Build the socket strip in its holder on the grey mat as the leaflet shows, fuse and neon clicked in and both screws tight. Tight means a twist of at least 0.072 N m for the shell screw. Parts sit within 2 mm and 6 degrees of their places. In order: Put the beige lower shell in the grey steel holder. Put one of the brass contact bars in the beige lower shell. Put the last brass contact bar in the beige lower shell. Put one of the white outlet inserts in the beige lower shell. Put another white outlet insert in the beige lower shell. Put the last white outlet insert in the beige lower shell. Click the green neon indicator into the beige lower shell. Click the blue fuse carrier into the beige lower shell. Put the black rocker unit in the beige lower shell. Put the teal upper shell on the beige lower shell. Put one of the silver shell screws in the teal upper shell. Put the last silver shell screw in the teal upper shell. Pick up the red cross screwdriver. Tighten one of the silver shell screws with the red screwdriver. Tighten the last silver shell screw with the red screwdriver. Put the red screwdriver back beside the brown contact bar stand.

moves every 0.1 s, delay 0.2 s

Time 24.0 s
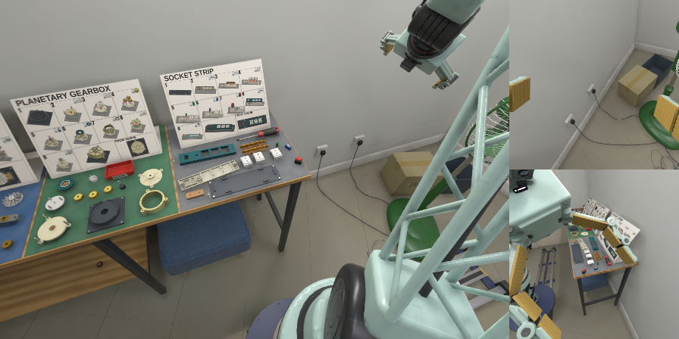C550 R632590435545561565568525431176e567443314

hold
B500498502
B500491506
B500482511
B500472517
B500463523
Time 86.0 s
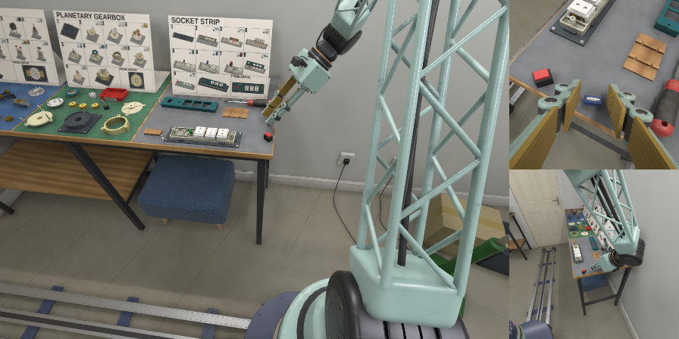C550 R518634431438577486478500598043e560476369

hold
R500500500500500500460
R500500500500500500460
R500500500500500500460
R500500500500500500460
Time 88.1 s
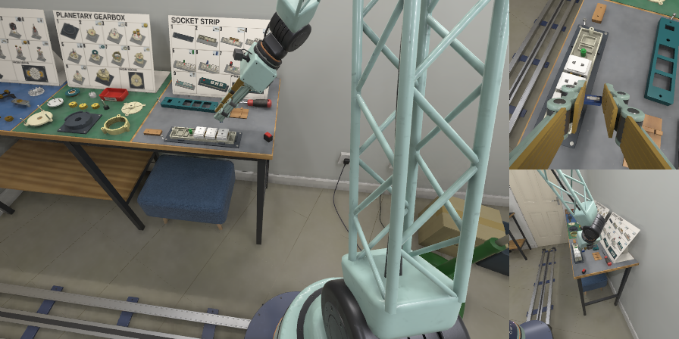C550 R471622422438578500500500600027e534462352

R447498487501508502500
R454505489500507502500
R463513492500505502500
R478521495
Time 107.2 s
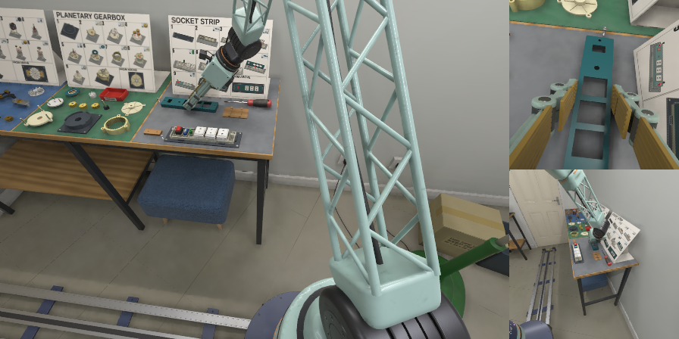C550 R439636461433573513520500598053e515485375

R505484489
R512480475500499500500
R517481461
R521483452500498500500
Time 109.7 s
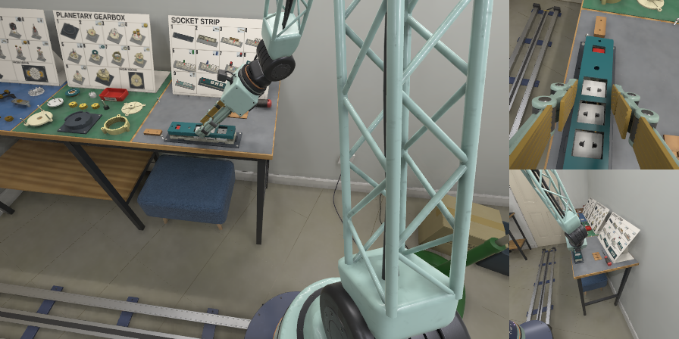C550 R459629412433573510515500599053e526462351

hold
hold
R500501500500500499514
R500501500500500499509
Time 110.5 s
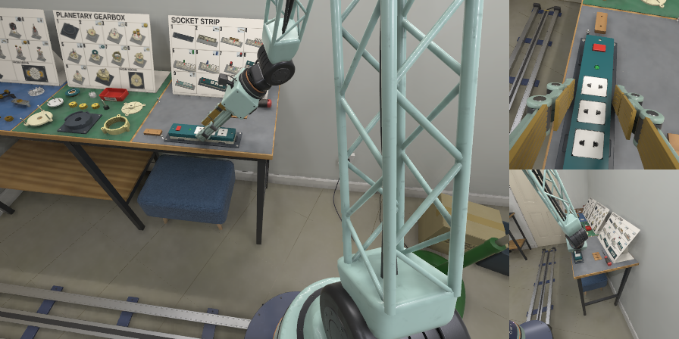C550 R459632412432573510515500599062e526464353

R498482502
R490478510
R479480520
R468488530499500499500
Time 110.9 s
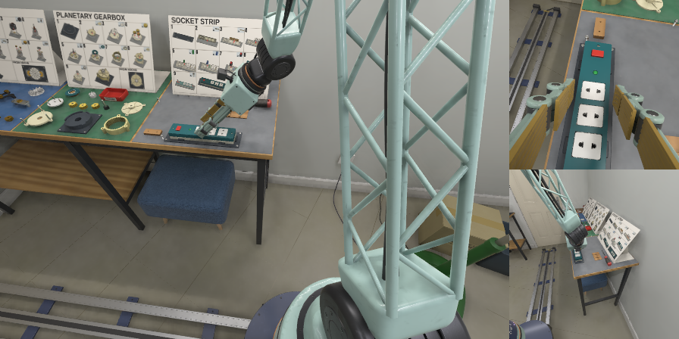C550 R459627413433573510515500599062e527462350

R462494536
R459498539
R460498539
R460499539502501501500
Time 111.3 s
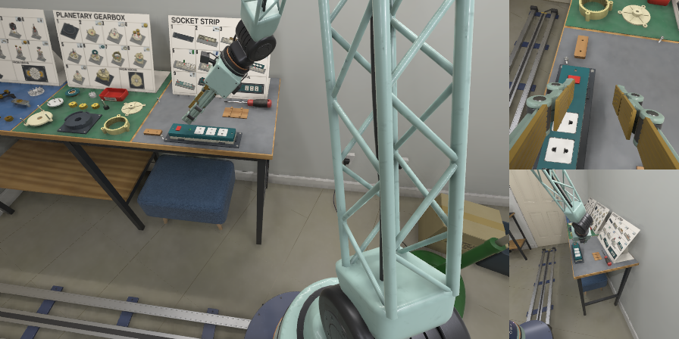C550 R445622426434575508514501599062e521463350

R459501539502501500500
R459501538
R459501539
R460502539
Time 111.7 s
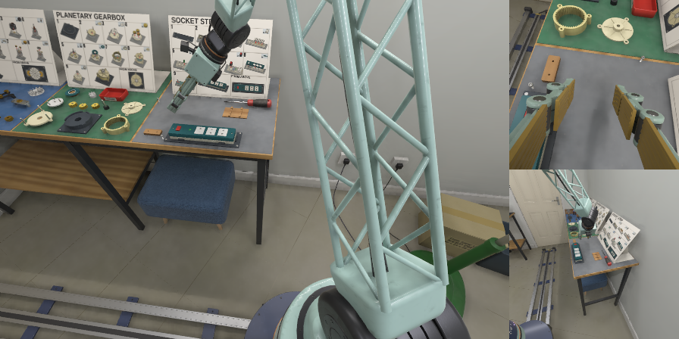C550 R429622442435576508513501599062e511471359

R459503539502501501500
R459504539
R460507538
R469511530
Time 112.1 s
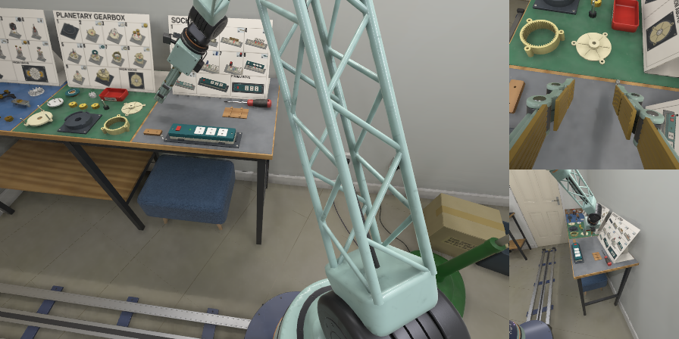C550 R413623459436577507513501599062e502481367

R479515520
R490511509
hold
R500500500
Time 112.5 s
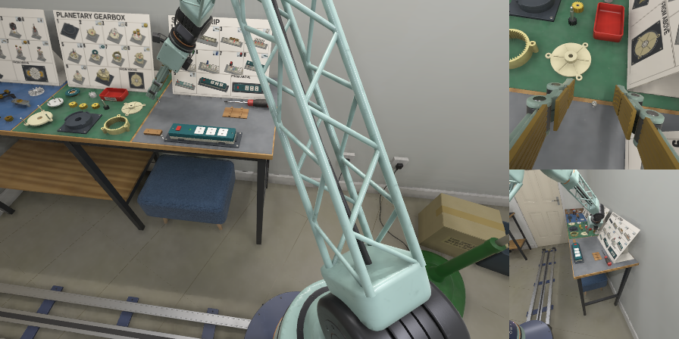C550 R402628470436577507513501599062e494493375

hold
R500502500500501500462
R501506500
R501511501
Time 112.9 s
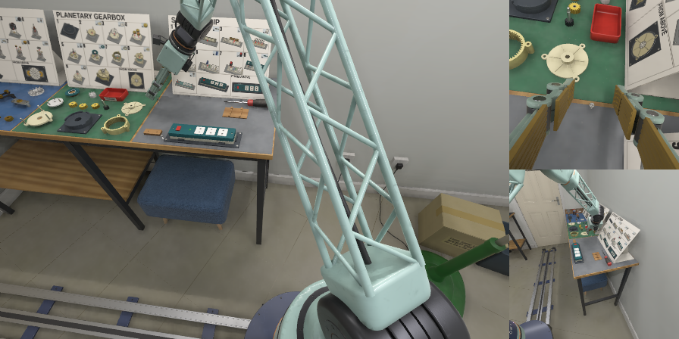C550 R401628470435575509514500599062e494494376

R500514501
R500511500
R500506500
hold
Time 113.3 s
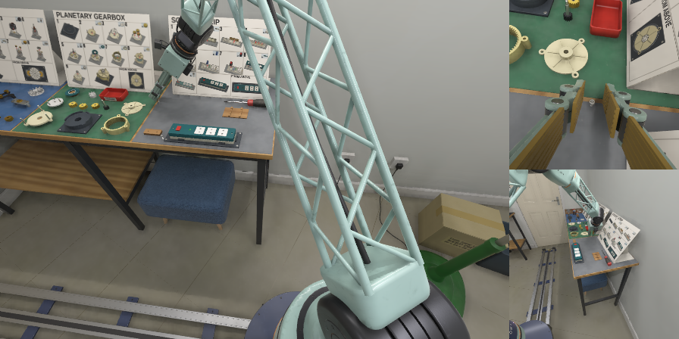C550 R401633470435576509515500599025e493496377

hold
hold
R500500500500500500476
hold
hold
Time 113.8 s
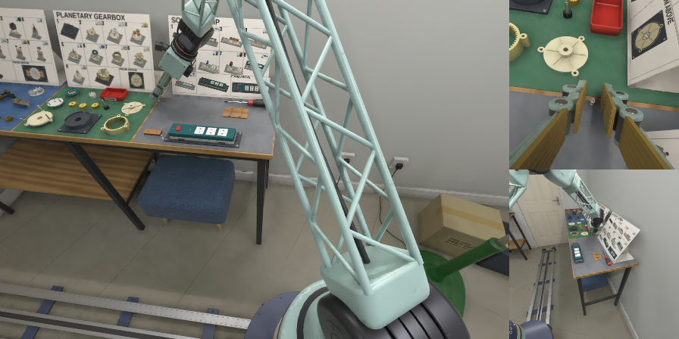C550 R401634471435576510515500599024e493496378

hold
hold
hold
R501496497
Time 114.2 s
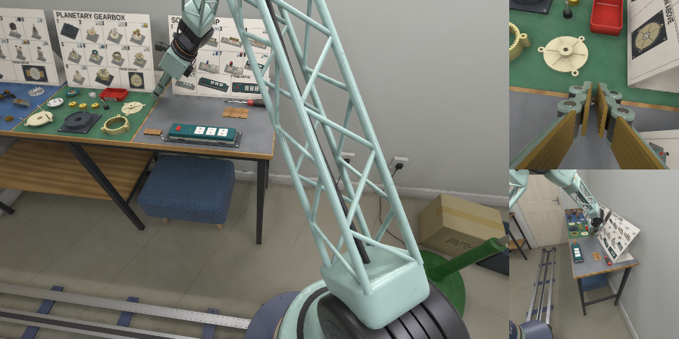C550 R401634471435576510515500599008e493496378

R504490493
R509485484
R515485472
R520487461
R524488456
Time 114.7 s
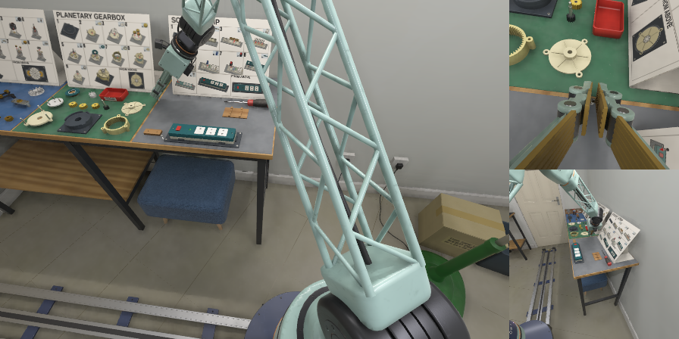C550 R403630467435575510515500599008e495492375

R524491454
R524494453
R524496453
R525496453
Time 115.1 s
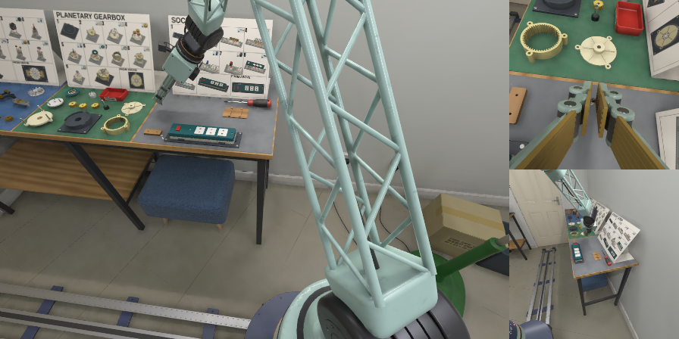C550 R412625450434575512516498599008e500479363

R524498453
R523499454
R520501460
R515502469
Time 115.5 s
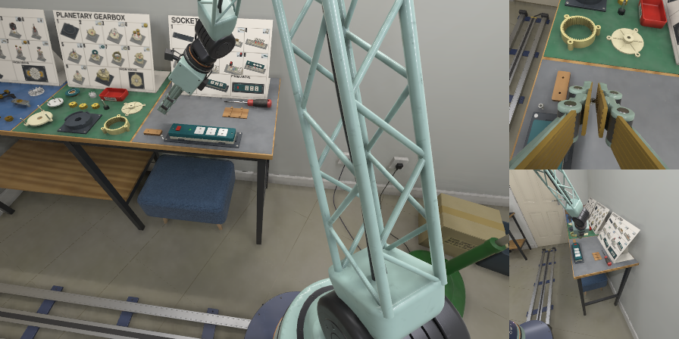C550 R422623431435575512516498599008e506468353

R509503481
R503502492
R500501498
hold
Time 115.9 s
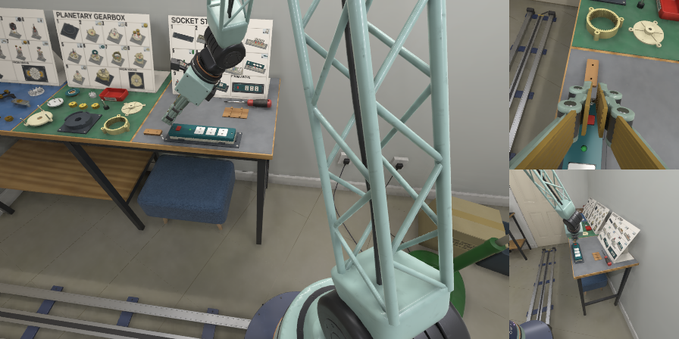C550 R429624417435575511516499599008e509463346

hold
R501503500
R501505500
R501505500
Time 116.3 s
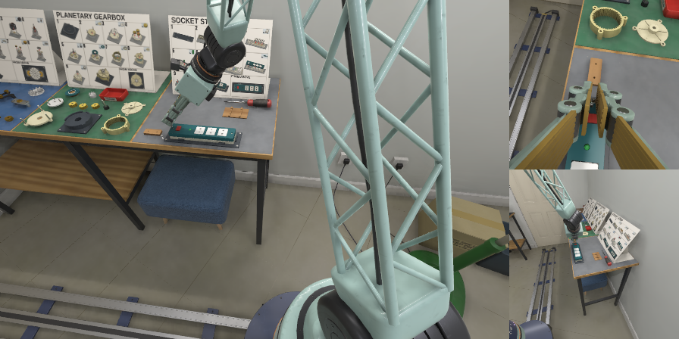C550 R429624417435576509515500599008e509463347

R501504500
hold
R500501500
hold
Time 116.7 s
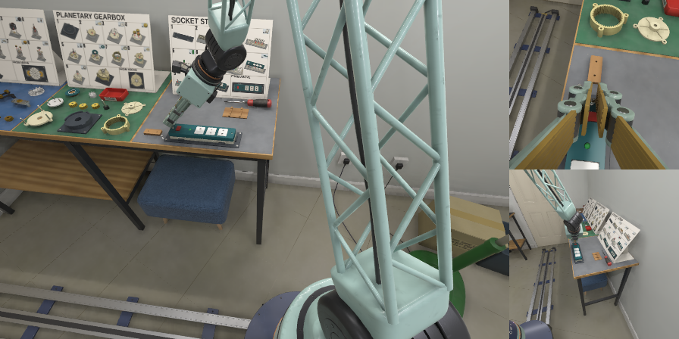C550 R429626417435576509515500599008e509464348

hold
R500501501
hold
R500502500
R500502500
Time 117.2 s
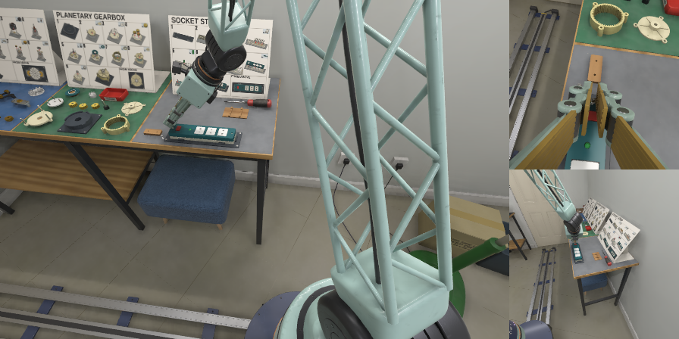C550 R429626417435576510515500599008e509464348

hold
R500501500
hold
hold
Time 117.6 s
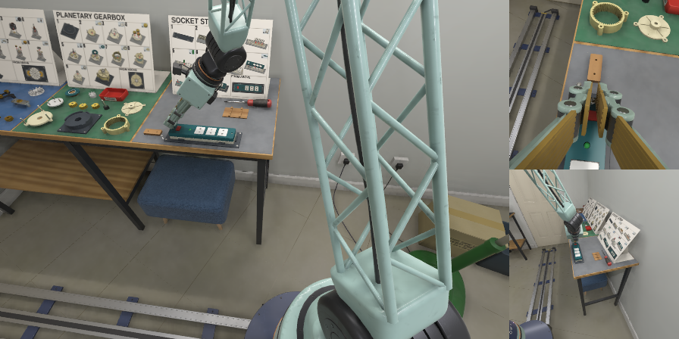C550 R429627417435576509515500599008e508464349

R500503500
R500505500
hold
hold
R500501501500500499514
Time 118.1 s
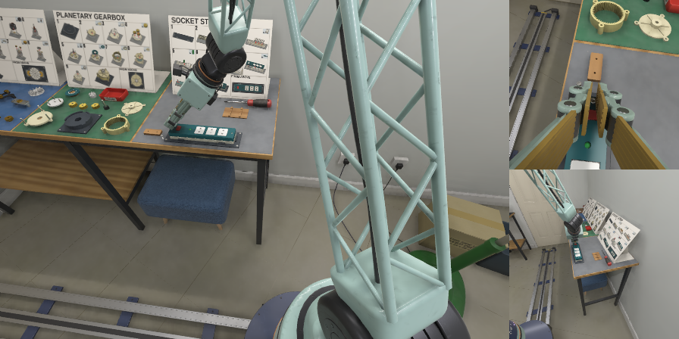C550 R429628417435576509515500599008e508465349

R500501501500500500508
hold
R500501500
hold
